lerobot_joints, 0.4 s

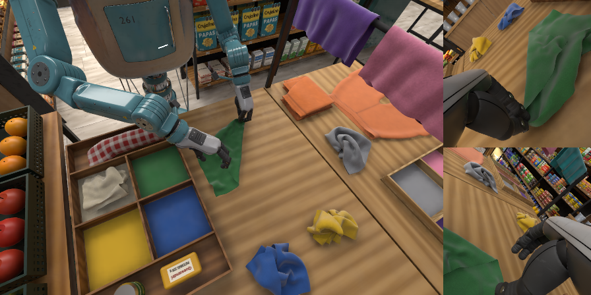R joints 67 8 -62 64 53 -45 -2, 631 45 861, 14 16 -98, 65 72 22, 50, tips 15 14 124, 21 79 125, 4 79 125. L joints 10 22 -13 118 10 -78 21, 466 237 782, 0 0 -100, -100 1 0, 0, tips 12 -39 124, 21 -48 125, 5 -49 124. Torso joints 276. Base. Camera 889 -71 1379, -47 26 -85, 42 91 4
{"right_j1.pos": 66.7, "right_j2.pos": 8.3, "right_j3.pos": -61.6, "right_j4.pos": 64.5, "right_j5.pos": 53.4, "right_j6.pos": -45.0, "right_j7.pos": -2.1, "right_grip.pos": 52, "right_thumb_x.pos": 15.2, "right_thumb_y.pos": 14.1, "right_thumb_z.pos": 124.4, "right_index_x.pos": 21.2, "right_index_y.pos": 79.2, "right_index_z.pos": 125.4, "right_middle_x.pos": 4.1, "right_middle_y.pos": 79.4, "right_middle_z.pos": 125.4, "left_j1.pos": 10.4, "left_j2.pos": 21.8, "left_j3.pos": -13.0, "left_j4.pos": 118.2, "left_j5.pos": 9.8, "left_j6.pos": -78.3, "left_j7.pos": 21.3, "left_grip.pos": 0, "left_thumb_x.pos": 12.1, "left_thumb_y.pos": -39.5, "left_thumb_z.pos": 124.2, "left_index_x.pos": 21.4, "left_index_y.pos": -48.4, "left_index_z.pos": 125.0, "left_middle_x.pos": 4.8, "left_middle_y.pos": -49.3, "left_middle_z.pos": 124.5, "t1.pos": 275.6, "forward.pos": 0.0, "left.pos": 0.0, "turn_left.pos": 0.0}

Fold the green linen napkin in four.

{"right_j1.pos": 65.8, "right_j2.pos": 11.7, "right_j3.pos": -62.4, "right_j4.pos": 77.6, "right_j5.pos": 46.0, "right_j6.pos": -55.6, "right_j7.pos": 11.6, "right_grip.pos": 53, "right_thumb_x.pos": 15.3, "right_thumb_y.pos": 13.8, "right_thumb_z.pos": 124.5, "right_index_x.pos": 20.9, "right_index_y.pos": 79.0, "right_index_z.pos": 125.7, "right_middle_x.pos": 4.3, "right_middle_y.pos": 80.0, "right_middle_z.pos": 124.7, "left_j1.pos": 10.4, "left_j2.pos": 21.8, "left_j3.pos": -13.0, "left_j4.pos": 118.3, "left_j5.pos": 9.8, "left_j6.pos": -78.4, "left_j7.pos": 21.3, "left_grip.pos": 0, "left_thumb_x.pos": 18.6, "left_thumb_y.pos": -66.1, "left_thumb_z.pos": 112.7, "left_index_x.pos": 18.8, "left_index_y.pos": -30.9, "left_index_z.pos": 116.8, "left_middle_x.pos": 5.0, "left_middle_y.pos": -42.4, "left_middle_z.pos": 120.8, "t1.pos": 275.6, "forward.pos": 0.0, "left.pos": 0.0, "turn_left.pos": 0.0}
